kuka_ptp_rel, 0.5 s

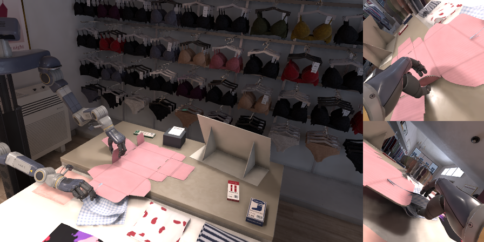R joints 8 29 -18 53 -18 1 27, 728 -156 1, 70 8 -71, 71 9 70, 36, tips 15 21 124, 23 73 125, 6 72 125, -10 40 66, -21 40 59. L joints 11 41 -30 75 6 -77 23, 630 141 52, 0 0 -100, -100 -5 0, 36, tips 15 -21 124, 24 -72 126, 6 -72 125, -10 -41 65, -22 -39 59. Torso joints 610. Base. Camera 1460 -783 820, -40 82 -41, 88 46 7

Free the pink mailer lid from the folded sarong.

R: PTP_REL {A1 14.61, A2 -0.55, A3 -20.35, A4 11.89, A5 8.29, A6 -9.08, A7 0.93}
R: GRIP(36.7)
L: PTP_REL {A1 -0.81, A2 5.02, A3 2.46, A4 2.20, A5 4.76, A6 -5.12, A7 -2.48}
L: GRIP(36.5)
L: SET_ring({ring_x 0.0, ring_y 1.1, ring_z 1.5})
